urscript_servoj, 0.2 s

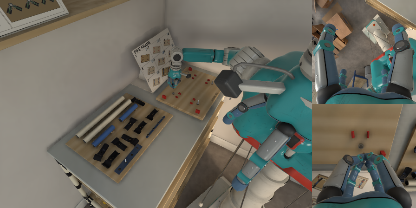R joints -53 39 52 107 65 -91 -13, 2 -661 896, 0 0 -100, 91 -42 0, 1, tips 0 -5 123, 6 0 123, 0 9 124, -8 0 123. L joints 132 18 -77 40 -56 115 -31, 417 -16 1393, 0 0 -100, 0 -100 0, 126, tips 0 73 123, 73 0 123, 0 -73 123, -73 0 123. Torso joints 523. Base. Camera 627 -1 1616, -43 -58 -70, -81 59 0
servoj([-0.9300, 0.6743, 0.9008, 1.8622, 1.1305, -1.5925, -0.2208]) # right
rq_move(253) # right
set_thumb([0.000, -0.005, 0.123]) # right
set_index([0.006, 0.000, 0.123]) # right
set_middle([0.000, 0.009, 0.124]) # right
set_ring([-0.008, 0.000, 0.123]) # right
servoj([2.3117, 0.3206, -1.3362, 0.7042, -0.9830, 2.0084, -0.5484]) # left
rq_move(0) # left
set_thumb([0.000, 0.073, 0.123]) # left
set_index([0.073, 0.000, 0.123]) # left
set_middle([0.000, -0.073, 0.123]) # left
set_ring([-0.073, 0.000, 0.123]) # left
set_torso([0.523])
set_base([0.000, 0.000, 0.0000])

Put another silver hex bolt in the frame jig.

servoj([-0.9151, 0.6533, 0.8833, 1.8209, 1.0982, -1.5676, -0.2653]) # right
rq_move(255) # right
set_thumb([0.000, 0.000, 0.120]) # right
set_index([-0.003, 0.001, 0.118]) # right
set_middle([0.001, -0.001, 0.118]) # right
set_ring([0.000, 0.001, 0.119]) # right
servoj([2.3134, 0.3189, -1.3363, 0.6977, -0.9836, 2.0113, -0.5517]) # left
set_torso([0.522])
set_base([0.000, 0.000, 0.0002])
